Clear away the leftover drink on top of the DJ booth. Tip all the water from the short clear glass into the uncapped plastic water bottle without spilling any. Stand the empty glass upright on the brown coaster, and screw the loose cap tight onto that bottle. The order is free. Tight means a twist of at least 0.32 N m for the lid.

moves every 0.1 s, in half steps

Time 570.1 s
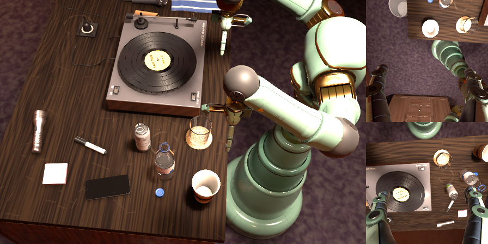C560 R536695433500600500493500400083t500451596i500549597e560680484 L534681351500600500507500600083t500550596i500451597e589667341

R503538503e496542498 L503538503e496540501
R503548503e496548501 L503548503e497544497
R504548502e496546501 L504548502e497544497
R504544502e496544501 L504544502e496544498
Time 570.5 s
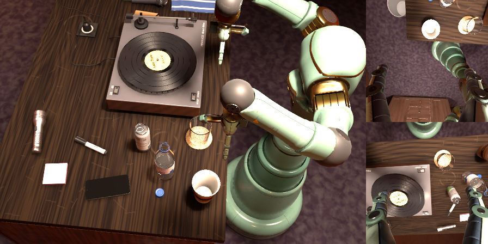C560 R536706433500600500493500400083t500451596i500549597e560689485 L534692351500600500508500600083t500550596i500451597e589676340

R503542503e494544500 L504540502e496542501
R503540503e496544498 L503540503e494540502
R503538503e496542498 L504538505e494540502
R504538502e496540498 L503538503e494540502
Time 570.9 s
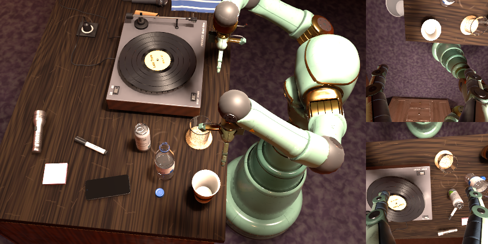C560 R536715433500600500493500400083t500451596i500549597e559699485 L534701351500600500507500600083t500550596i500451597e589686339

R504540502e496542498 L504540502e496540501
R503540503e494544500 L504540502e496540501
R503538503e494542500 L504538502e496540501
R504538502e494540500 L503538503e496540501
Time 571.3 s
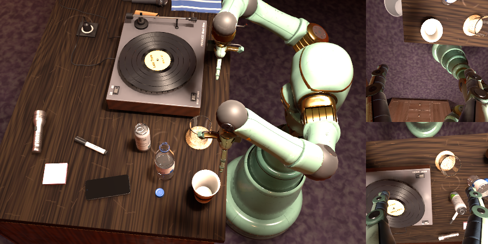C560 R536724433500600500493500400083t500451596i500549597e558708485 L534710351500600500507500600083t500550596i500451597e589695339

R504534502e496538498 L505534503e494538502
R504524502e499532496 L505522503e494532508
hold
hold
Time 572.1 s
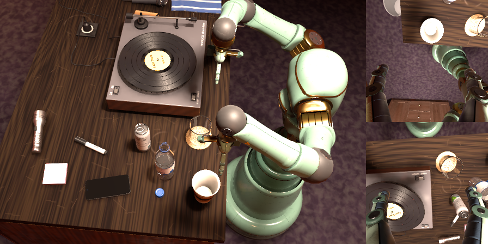C560 R536728433500600500493500400083t500451596i500549597e558714485 L534714351500600500507500600083t500550596i500451597e589701340

R503508497499514496500e503494500 L494510502500496500500t500488500i500512500
R502516493498530491500e507484499 L484520503500492500500t500488500i500512500e480514499
R501522489497544487500e510478499 L476530502500490500500t500489500i500511500e473522497
R501526486494552484500e509484498 L470536502500488500500t500493500i500504500e470522499
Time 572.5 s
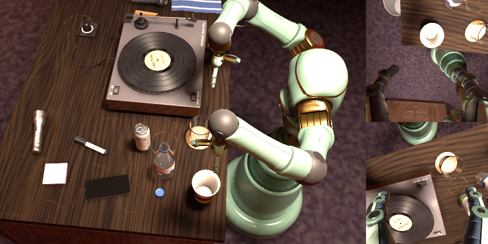C560 R536732431508600497468500405083t500450596i500549597e559710485 L530719351500600500501500600061t500536597i500464597e586704339

R501528486494554484500 L466540503498484501500t500495500i500504500e471518504
R501528489493554485500 L461544504498482501500t500501501i500507500
R502530487490556485500 L458546507500482500500t500487500i500530495
R502530487488556486500 L457548505500484500500t500500499i500501500
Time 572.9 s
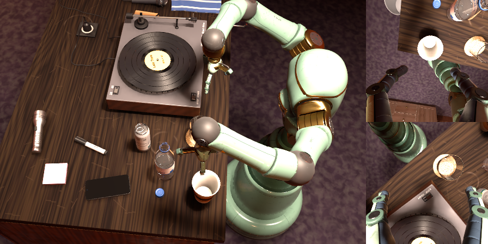C560 R536739427516598486432500427083t500450596i500549597e559712486 L520730352500600500488500599039t500529598i500479596e580707340

R502528487487554488500 L459550504500482500500t500500499
R504528486485554489500 L459550504498482501500
R502528487485556492500 L459548504498482501500
R502528487483556493500 L459548504500482500500
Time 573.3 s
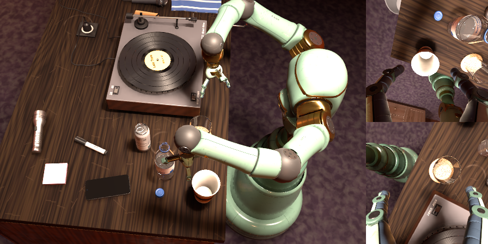C560 R535745423513594469408500460083t500450596i500549597e558716491 L510741353500600500475501597053t500533597i500469597e573710343

R502530487482554494500 L459548504501482502500
R504530489480554496500 L457548503500482503500
R504530489479554497500 L459548504498482501500
R505530490477554498500e511506531 L460550506500484500500e453538528
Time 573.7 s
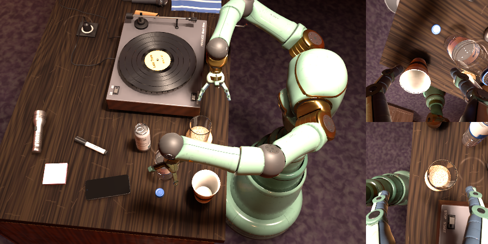C560 R535752420500588452400500500083t500450596i500549597e559719498 L501752353500600500462500593054t500533597i500468597e565714348

R503530492474552501500e512500529 L464550504500486500500e455542528
R503530492474552504500 L469552503500486500500
R505532493474552507500 L474554507500488500500
R505532493472552511500 L481554509500490500500
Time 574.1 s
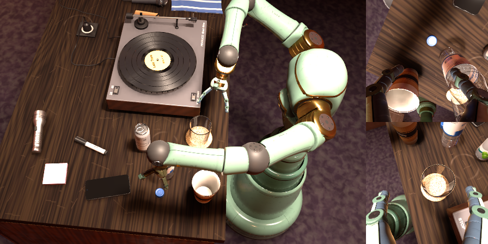C560 R535758418479579442406500534083t500450596i500549597e563718503 L494762354501600500454500589054t500533597i500468597e558722353

R506534495472550514500e500506506 L488554508498492501500
R508534493473548515500e484540500 L494554508
R506534495474546519500e472588498 L498554510500498500500
R503532495473546524500e468626491 L501554510e492518509
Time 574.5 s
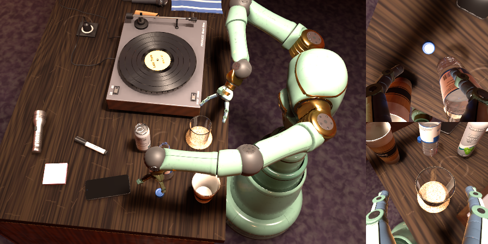C560 R535766416446560442426499568083t500450596i500549597e560727504 L491776355501600500451500587054t500533597i500468597e555728355

R502532496473548526500e475640480 L504548510e494522502
R503532497474546531500e487642466 L505544509e496526498
R504530499478542530500e501634462 L507538508
R504526499482536528500e513616463 L505530506
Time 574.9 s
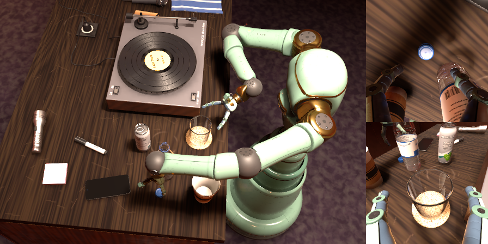C560 R535772416421540453449500586083t500450596i500549597e557756498 L491785357501600500451500587054t500533597i500468597e554732354

R504520502488528523500e518588469 L505524506
R504514502493520517500e519564479 L505518506
R501506502497510508500e512536490
L504500502
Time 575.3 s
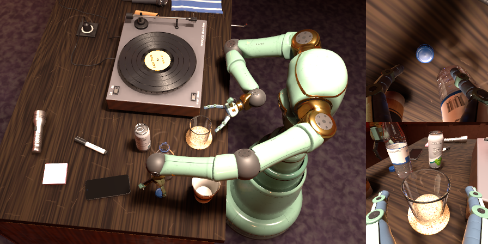C560 R535776416410527464463500593083t500450596i500549597e560771492 L492789357501600500451500587054t500533597i500468597e554734354

hold
hold
hold
hold
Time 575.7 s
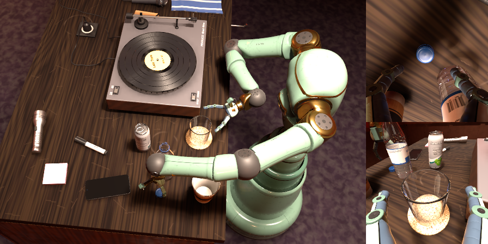C560 R535776416411527464463500593083t500450596i500549597e560771492 L492789357500600500451500587054t500533597i500468597e554734354

R504498502 L505498503
R504498505 L507496505
hold
hold
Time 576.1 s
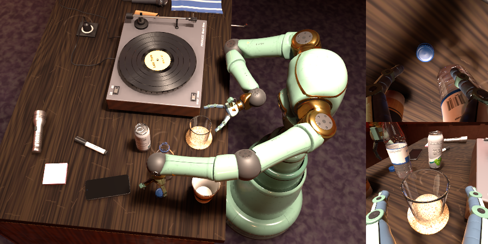C560 R535775416411527464463500593083t500450596i500549597e560771493 L492789358500600500451500587054t500533597i500468597e555734354

hold
R502514499e511518501 L503506500
R500530497e523538502 L503516500
R497540497e528544502 L503524500
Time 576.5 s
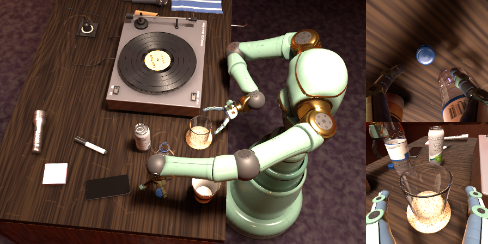C560 R535779416411527464463500593083t500450596i500549597e563775492 L492791357501600500451500587054t500533597i500468597e554735354

R492544497e530544504 L503528500
R486540493e527538498 L503526500
R479532491e523532493 L503524500
R475524490e519526491 L503522500
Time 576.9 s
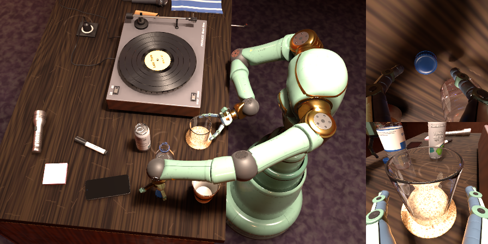C560 R531788414411527464463500593083t500450596i500549597e568784492 L492797357501600500451500587054t500533597i500468597e553738355

R472518489e516522488 L504520502
R477512491e511516488 L504514502
R485508495e506512489 L504510502
R493504498
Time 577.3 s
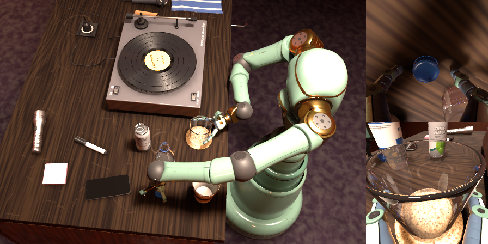C560 R526791412411527464463500593083t500450596i500549597e571788489 L492801357501600500451500587054t500533597i500468597e553740356

hold
hold
L504498502
Rt500504500i500495500 Lt500493500i500505500
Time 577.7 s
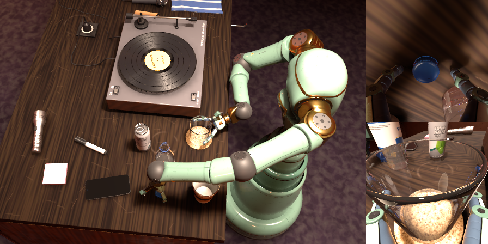C560 R526791412411527464463500593083t500450596i500549597e571788489 L492801357501600500451500587054t500533597i500468597e553740355

R501498502t500505500 Lt500487500i500511500
Rt500505500e507508496 Li500511500
Rt500504500i500496500 Lt500494500i500510500
Rt500504500i500496500 Lt500496500i500505500
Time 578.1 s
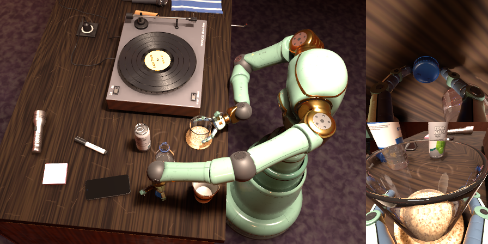C560 R526791412411527464463500593075t500457597i500543597e572789489 L492801357500600500451500587031t500521597i500479597e553740355

Ri500496500 Lt500495499i500506499
Rt500500499i500496500 Lt500486496i500517494
Rt500498500i500496500 Lt500480492i500527488
Rt500506501i500491501 Lt500484494i500524490
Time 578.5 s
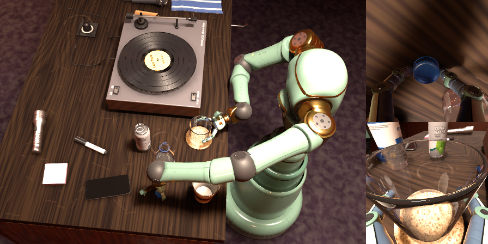C560 R526791412411527464463500593072t500457596i500540597e572789489 L492801357501600500451500587026t500518596i500481597e553740356

Rt500520502i500474500 Lt500487496i500519493
Rt500531499i500458492 Lt500490497i500516495
Rt500532497i500455488 Lt500492498i500514496
Rt500532496i500454486 Lt500492498i500512497
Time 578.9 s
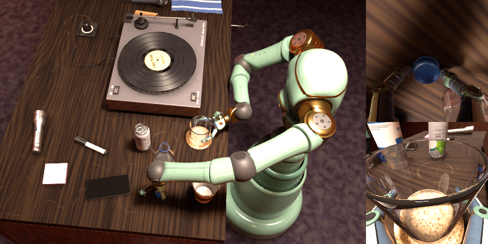C560 R526791412411527464463500593067t500460597i500538597e572789489 L492801357501600500451500587026t500518596i500481597e553740355

R501498502 Lt500493498i500511497
Ri500455487e509508495 Li500510497
Lt500494498i500509498
R501494502e510512494 L504496502
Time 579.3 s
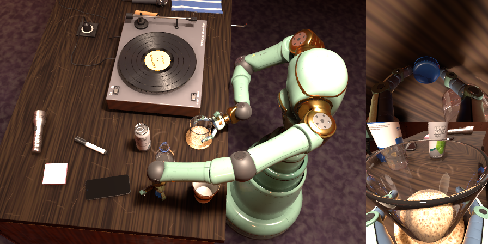C560 R526791412410527464463500593067t500460596i500538597e574790489 L492801357500600500451500587027t500518596i500481597e553740356

R501478502e509512492 L504486502t500493498i500511497
R503458500e505508488 L504474502t500491497i500513496
R504436502500498503500e494498487 L503460500t500490497i500515495
R503416503498494501500e478482490 L504452499
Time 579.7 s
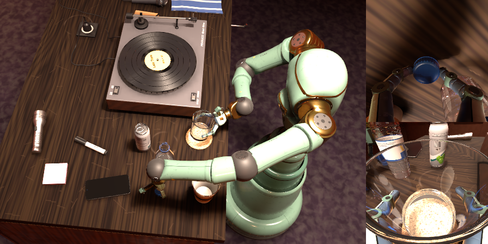C560 R526781412411526463462500592064t500463596i500538597e575792486 L492795356500600500451500587026t500518596i500481596e554738355

R501406502500492500500e464466492 L502442496
R501402502501490502500e455456491 L502436490
R496404498504490502500t500527497e453448488 L502434487500498500500
R488408495508490503500e453442485 L504434489
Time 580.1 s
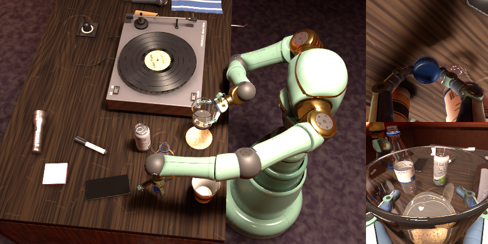C560 R524761411414526457455498589064t500463596i500538597e566783484 L491782354500600500450500587026t500518596i500481596e555732354

R473418487515490508500e454436484 L508434491500496500500
R459432480523490514500e459436483 L513436491500492500500
R449452475528490518500e467442483 L518436490500488500500
R445470473528492518500e474450485 L521438490498486501500
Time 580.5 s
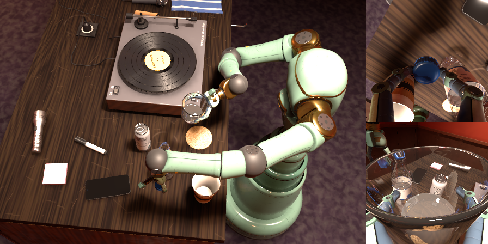C560 R514748406414525455450477583064t500463596i500538597e557770480 L493768351500600500444500583026t500518596i500481596e557726353

R445484473528492518500e481456484 L523440493498484501500
R447490472530494519500e484460482 L524442495500482500500
R445492473530494522500e487462479 L526444493500480500500
R445492473528494520500e489464475 L529446494500480500500
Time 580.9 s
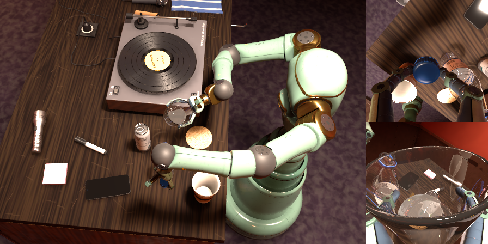C560 R501747400413523457451452573065t500463596i500538597e553761476 L498756349500600500433500574026t500518596i500481596e561720350

R445492473528494520500e491466471 L527450495500482500500
R447492472528492520500e492468467 L523456496500484500500
R449492475527494519500e495468467 L519462497499486498500
R455494478524494519500e497468466 L517468498499488498500
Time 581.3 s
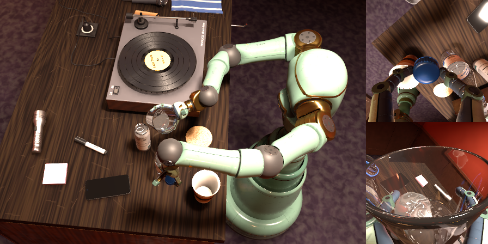C560 R489746393412519457457432559065t500463596i500538597e552753469 L502747347500600499425501566026t500518596i500481596e564716348

R463494482520496517500 L516474500500492500500
R474494488513496512500 L513482500500494500500
R488496495508498506500 L508490501
hold
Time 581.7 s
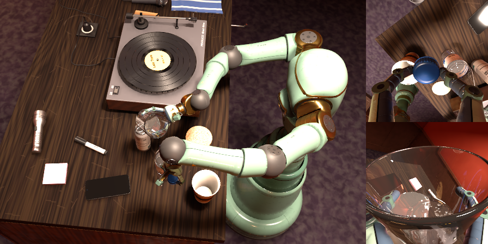C560 R484745391411517457461423551065t500463596i500538597e551750465 L503744347500600499422501563026t500518596i500481596e566714348

hold
hold
hold
hold
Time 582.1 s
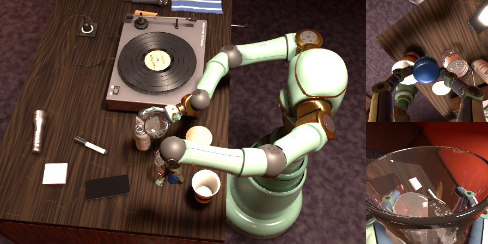C560 R484745391411517457461423551065t500463596i500538597e551750465 L503744347501600499423501563026t500518596i500481596e566714348

hold
hold
R507498496508500506500
R511498491516500513500
